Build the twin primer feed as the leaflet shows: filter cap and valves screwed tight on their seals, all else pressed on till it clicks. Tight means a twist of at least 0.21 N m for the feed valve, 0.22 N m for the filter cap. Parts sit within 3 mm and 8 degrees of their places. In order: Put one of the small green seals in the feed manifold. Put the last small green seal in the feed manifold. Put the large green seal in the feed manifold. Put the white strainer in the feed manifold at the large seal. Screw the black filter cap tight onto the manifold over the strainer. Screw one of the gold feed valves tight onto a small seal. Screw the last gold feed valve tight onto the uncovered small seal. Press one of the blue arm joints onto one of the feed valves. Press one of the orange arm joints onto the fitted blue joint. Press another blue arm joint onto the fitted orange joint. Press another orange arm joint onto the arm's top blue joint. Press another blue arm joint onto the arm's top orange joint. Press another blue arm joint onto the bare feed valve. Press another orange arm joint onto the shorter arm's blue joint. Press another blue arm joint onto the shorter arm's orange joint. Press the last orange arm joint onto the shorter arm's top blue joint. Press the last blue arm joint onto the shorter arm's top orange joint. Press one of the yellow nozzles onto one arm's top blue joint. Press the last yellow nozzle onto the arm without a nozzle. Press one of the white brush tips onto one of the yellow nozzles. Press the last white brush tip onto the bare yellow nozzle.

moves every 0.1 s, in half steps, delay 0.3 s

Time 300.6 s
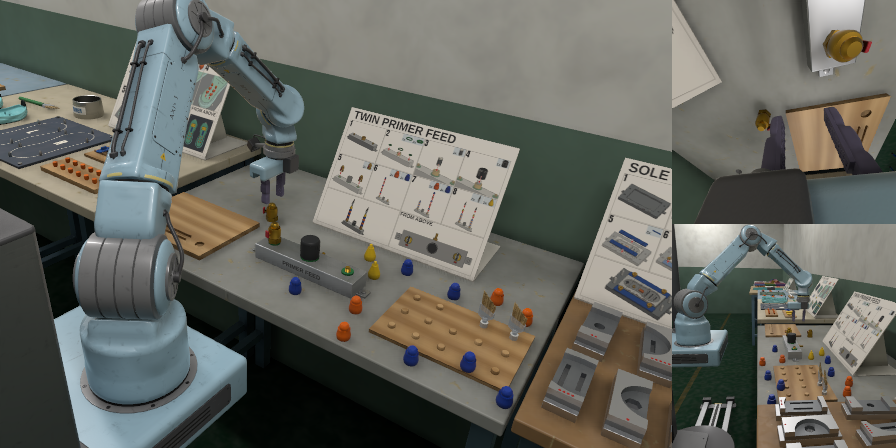C528 R476640538501600499448500415040e438542484

R495500512500462500500
R493500513500464500500
R493500513500464500500
R493500513500464500500
R493500511500464500500
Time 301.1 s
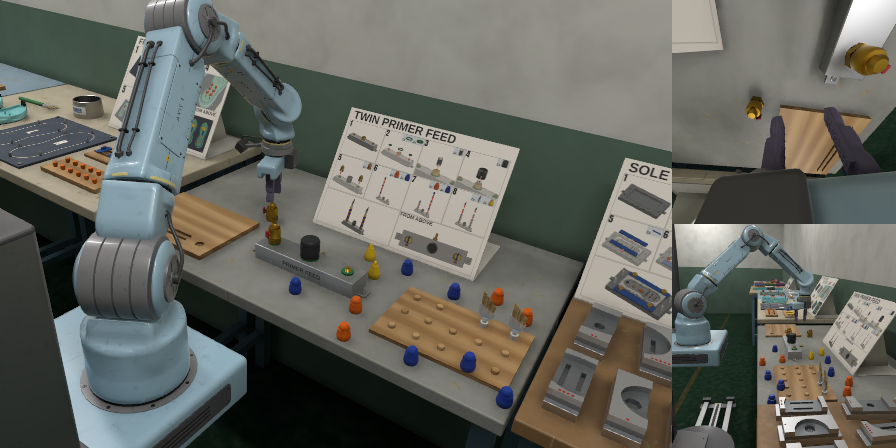C528 R475640542501600500481500402040e441542484

R493500511500462500500
R493500511500462500500
R493500511500464502500
R493500509500464502500
R495500510500462500500
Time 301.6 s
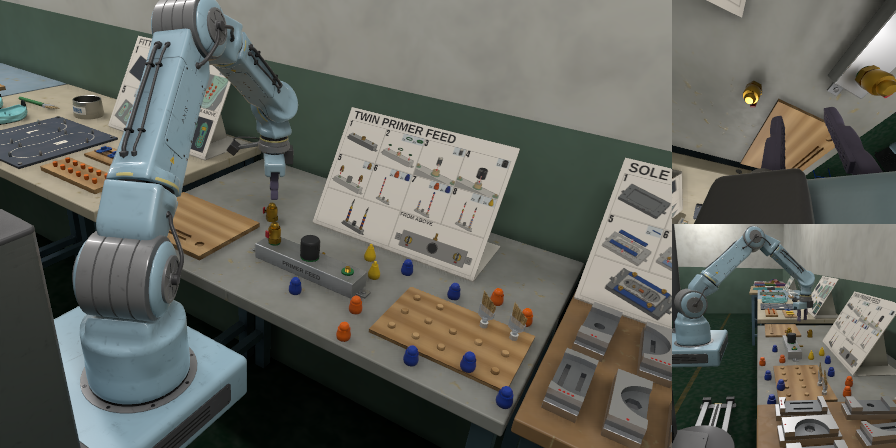C528 R473640545501600500516500401040e444543485

R493500509500462500500
R495500510500464500500
R495500510500464500500
R493500509500462500500
R495500508500464500500
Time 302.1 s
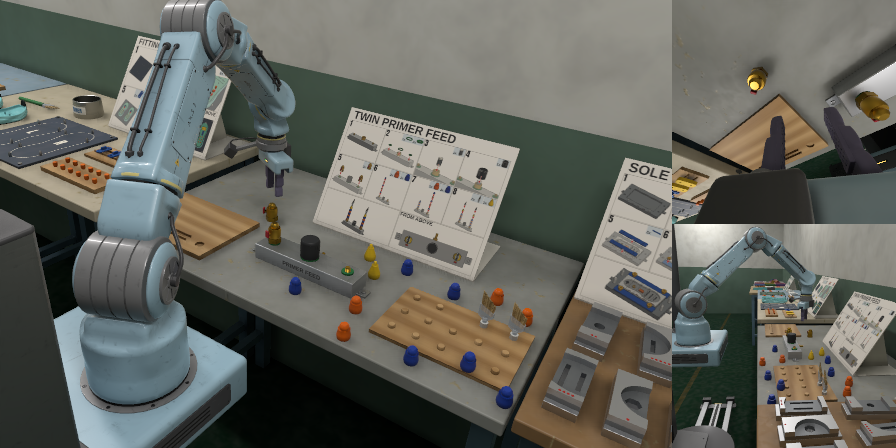C528 R471640548500600500553500415040e448544485

R495500508500464500500
R495500510500464500500
R495500510500462500500
R495500508500462500500
R497500508500464500500
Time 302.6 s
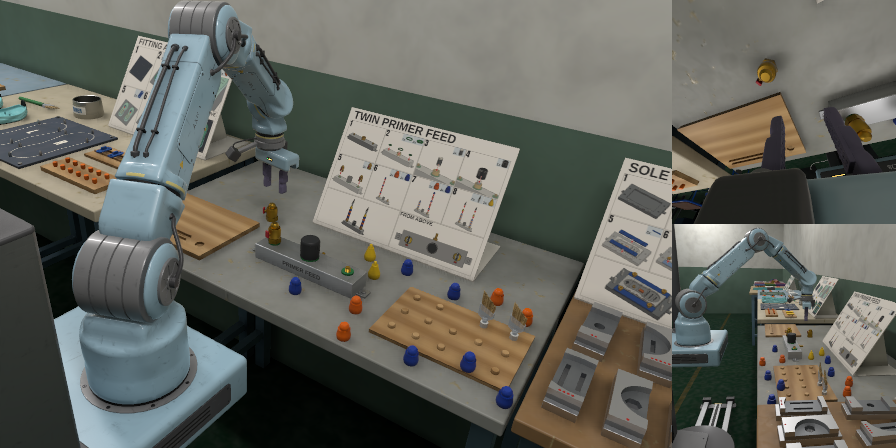C528 R470640551500600500576500435040e450545485

R495500508500464500500
R497502506500464500500
R497502506500464500500
R497502508500462500500
R497500508500462500500
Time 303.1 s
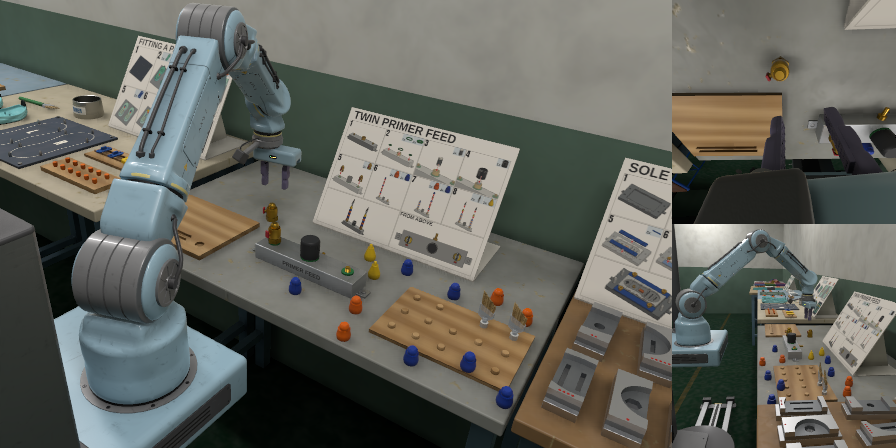C528 R469640553500600500594500466040e452546486

R499502506500464500500
R499502506500464500500
R497504506500462500500
R499504506500462500500
R501506506500464500500
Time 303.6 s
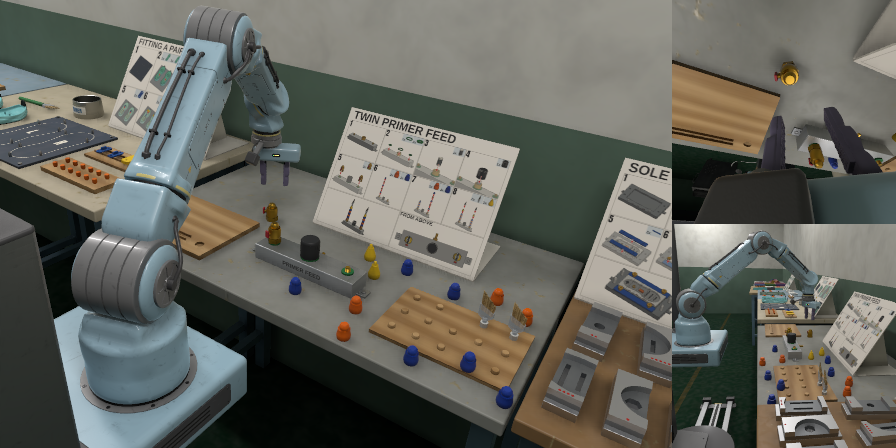C528 R468641555500600500600500504040e456548486

R500508504500464500500
R500510504500462500500
R502510502500462500500
R504510500500464502500
R502510498500466502500
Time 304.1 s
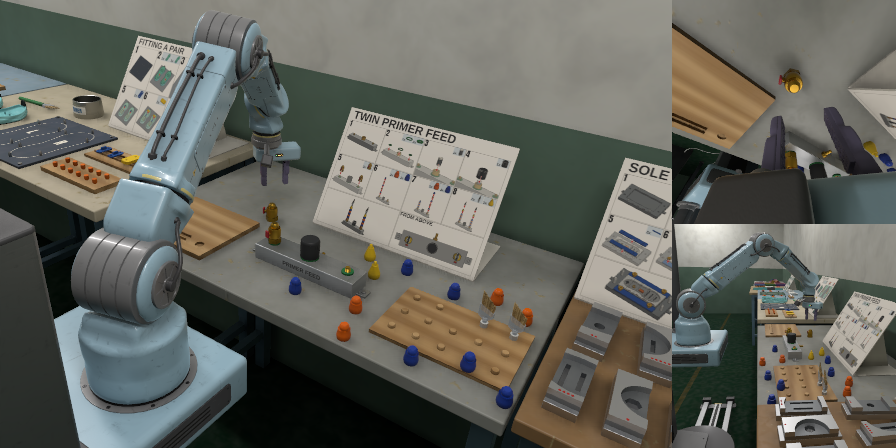C528 R468642556501600499593500536040e458549487

R502506500500480500500
R500502500
hold
R500500500500500500500
R500502500500496500500
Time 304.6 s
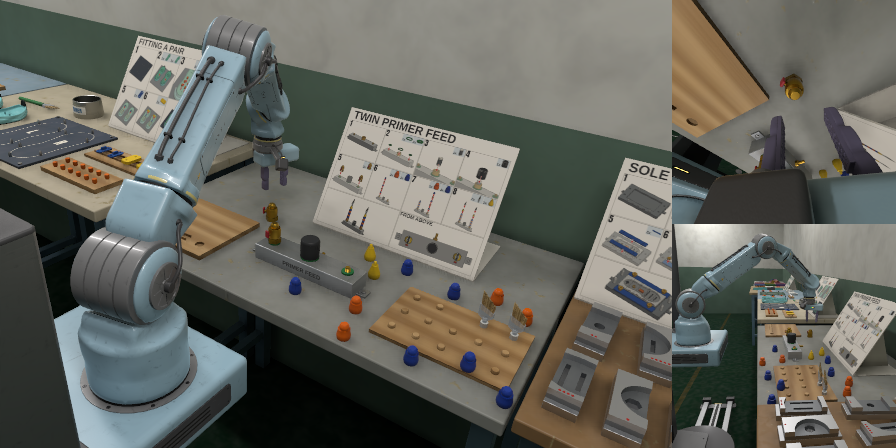C528 R469645556500600499578500562040e462551487

R502506498500484500500
R504510496500470500500
R504512496500464500500
R502512496500464500500
R504512498500468500500
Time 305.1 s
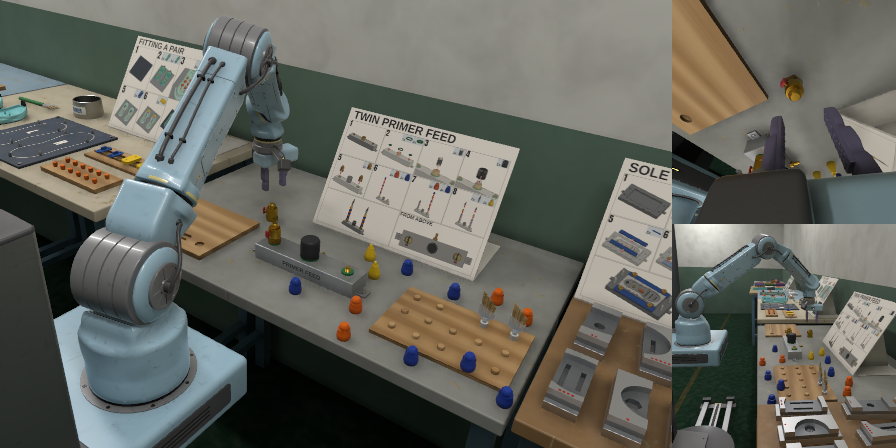C528 R469645556500600499573500569040e462551487

R502512498500476500500
R502512498500488500500
R500512498
R500512500
R500514500500500500500
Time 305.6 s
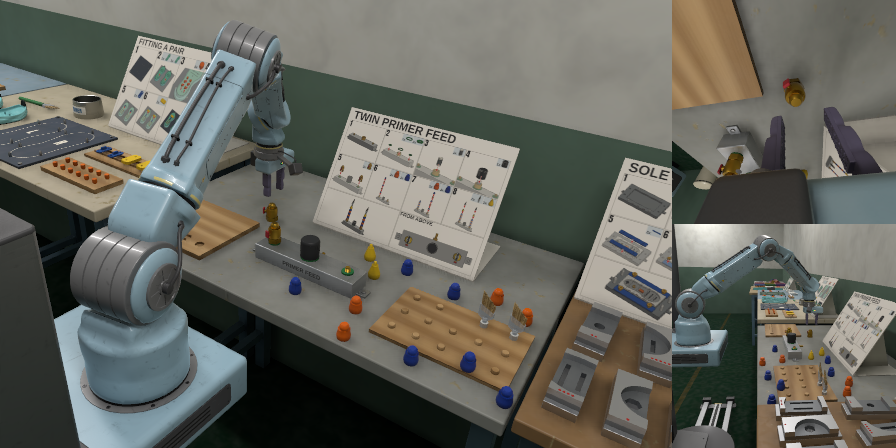C528 R470649556501600499551500586040e466553487

R500510500
R500506500
hold
hold
hold
